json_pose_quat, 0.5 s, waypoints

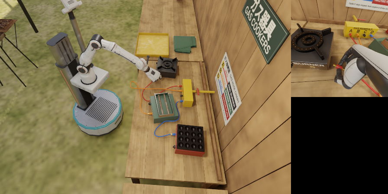R 675 312 857, -19 39 -90, 98 4 -19, 2, tips 24 50 154, 26 82 156, 9 64 88, -14 61 79, -31 60 72. Base. Camera 1221 -848 2212, -30 52 -80, 88 47 -2
{"arm": {"position": [0.675, 0.312, 0.857], "rotation": [0.211, -0.691, -0.688, -0.073], "gripper": 0.002, "thumb": [0.024, 0.050, 0.154], "index": [0.026, 0.082, 0.156], "middle": [0.009, 0.064, 0.088], "ring": [-0.014, 0.061, 0.079], "little": [-0.031, 0.060, 0.072]}, "base": [0.000, 0.000, 0.000]}

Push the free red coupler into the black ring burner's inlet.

{"arm": {"position": [0.596, 0.332, 0.862], "rotation": [0.195, -0.774, -0.599, -0.070], "gripper": 0.000, "thumb": [0.026, 0.067, 0.146], "index": [0.029, 0.066, 0.147], "middle": [0.009, 0.064, 0.089], "little": [-0.030, 0.059, 0.073]}, "base": [-0.001, 0.000, 0.000]}
